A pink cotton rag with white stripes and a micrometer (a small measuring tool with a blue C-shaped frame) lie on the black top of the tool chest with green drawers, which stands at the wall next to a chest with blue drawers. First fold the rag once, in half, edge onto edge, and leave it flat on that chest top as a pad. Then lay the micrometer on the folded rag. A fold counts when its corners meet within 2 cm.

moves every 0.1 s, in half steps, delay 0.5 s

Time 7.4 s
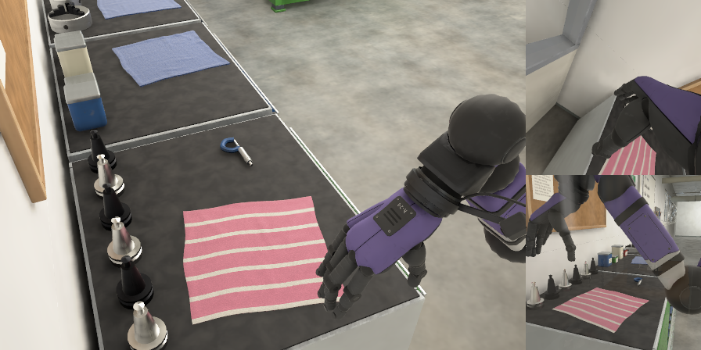C540 R530624340500600500407500463093t515490622i521603619m504605623r487605619l472601598e595640379

hold
R500496500
R500484500e500484500
R500468500e500468500
R500454500e500454500
R500446500e497450497
R500444500e495448496
R500448500e497452497
R500456500e500456500
R500458500e500456500
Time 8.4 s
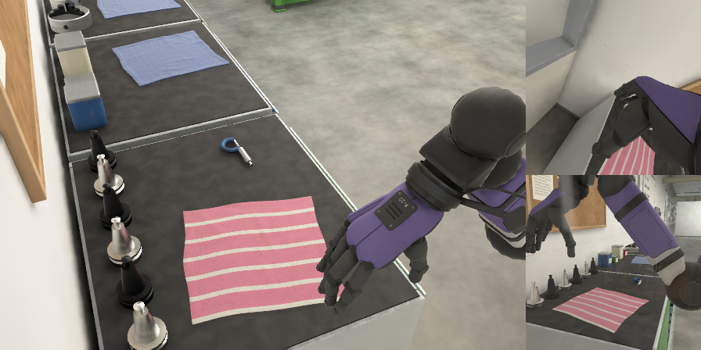C540 R530620340500600500407500463093t515490622i521603619m504605623r487605619l472601598e595634379

R500460500e502458501
R500458500e502458501
R500456500e500456500
R500456500e500456500
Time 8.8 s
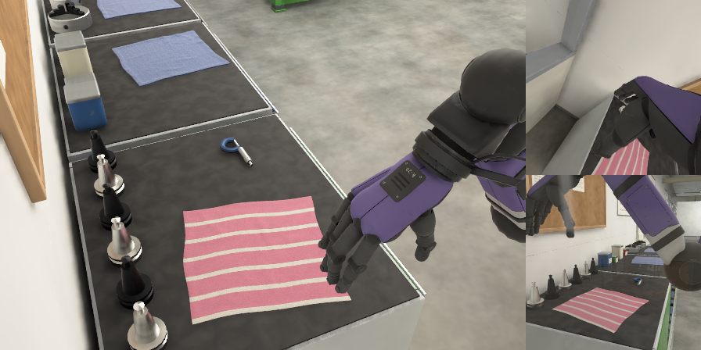C540 R530609340500600500407500463093t515490622i521603619m504605623r487605619l472601598e594624379

R500464500e503460503
R500478500e507472504
hold
hold
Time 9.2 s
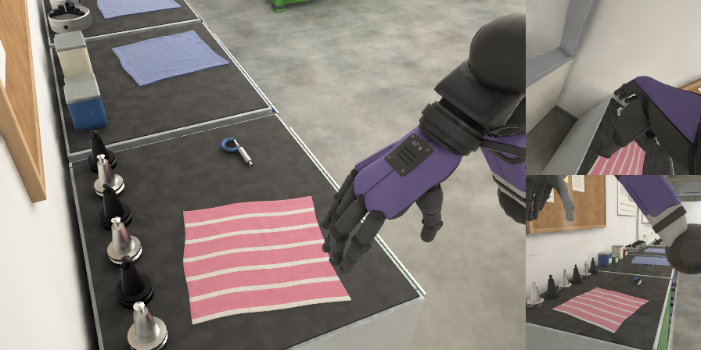C540 R530600340500600500407500463093t515490622i521603619m504605623r487605619l472601598e594615379

hold
hold
hold
R498508511t500504500i500496501m500496500r500496500l500497502
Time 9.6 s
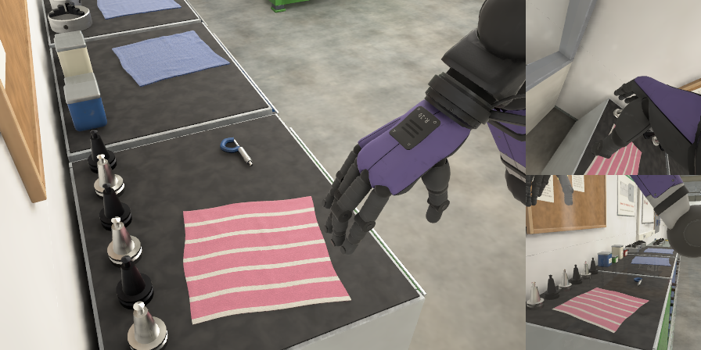C540 R530594340500600500407500463093t515490622i521603619m504605623r487605619l472601598e595610379

R497514521t500512500i500489503m500488500r500488500l500492504
R499514520m500488500r500488500l500491504
Rt500511500m500488500r500490500l501492504
Rt500512500i500491501m500488500r500489500l501494502
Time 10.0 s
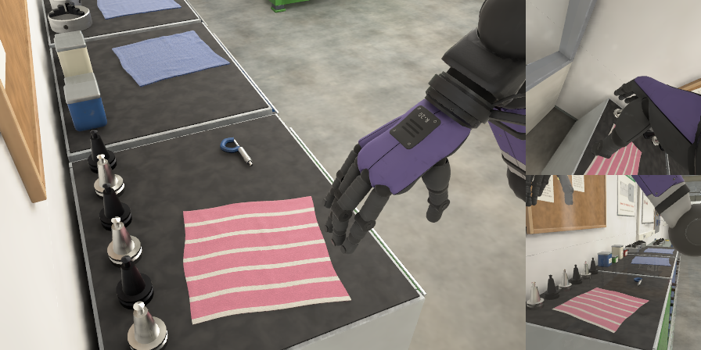C540 R530594340500600500407500463093t515490622i521603619m504605623r487605619l472601598e595610379

R500500500t500511500i500484501m500488500r500489500l500495502
Rt500508500i500483501m500488500r500490500l500493502
Rt500506500i500488500m500489500r500489500l500494502
Rt500505500i500496500m500495500r500495500l500493502
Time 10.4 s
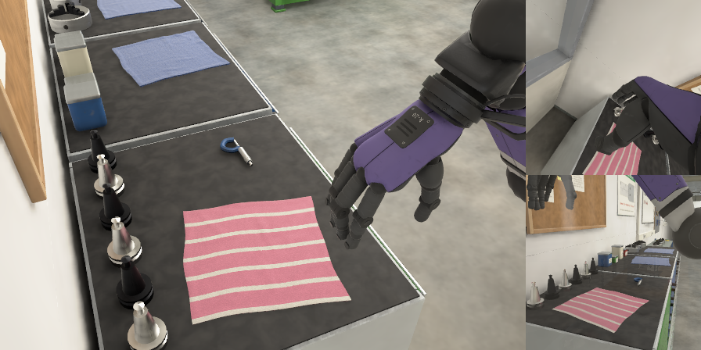C540 R529596343500600500407500463075t515502622i521593622m504592623r488593620l472592603e596612381

R497502503t500505500i500498500m500496500r500494500l500493502
R488508511503502500500t500506500l500496501
R476518522507502498500t501506498i500493499m500495499l500495501
R463528534508504497500t500499500i500499500m500499500
